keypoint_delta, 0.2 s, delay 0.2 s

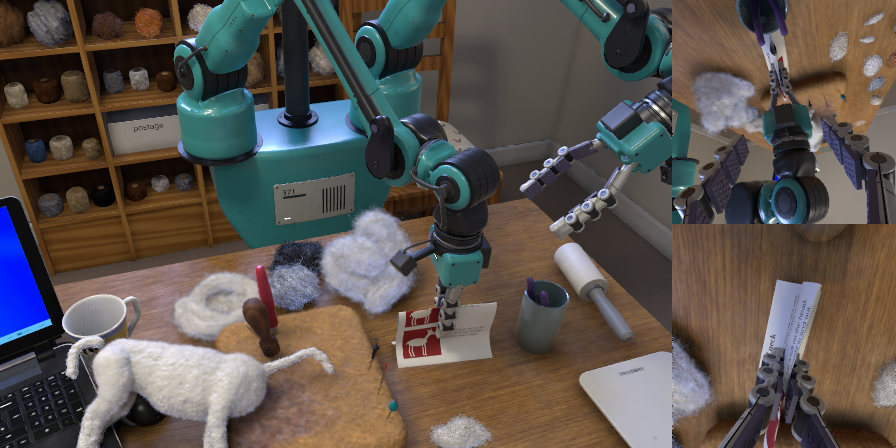R 164 649 645, 0 100 0, 16 0 -99, 2. L 283 447 662, -70 71 -11, 16 1 -99, 80. Camera 704, 0 58 81, 100 0 0

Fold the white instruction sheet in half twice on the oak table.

R493467493518498520512501510 L500500500
